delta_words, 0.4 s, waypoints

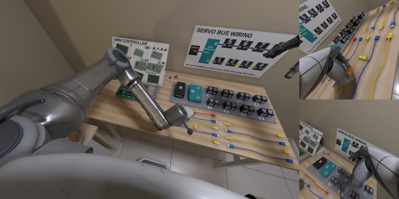R 484 257 349, -30 95 2, 8 0 100, 104, tips 9 -10 133, 25 112 135, 6 113 135, -11 113 131. L 213 619 279, 3 100 2, -77 3 -64, 5, tips 16 -35 133, 17 -65 135, 7 -47 75, -11 -44 67. Base. Head 14 54. Camera 646, 0 82 58, 100 0 0

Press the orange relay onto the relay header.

R right 0m500500500 L left 34 up 46 away 21 ccw 4 close 5t502480493i503519493m500500495r500499495 B500500500 E500500
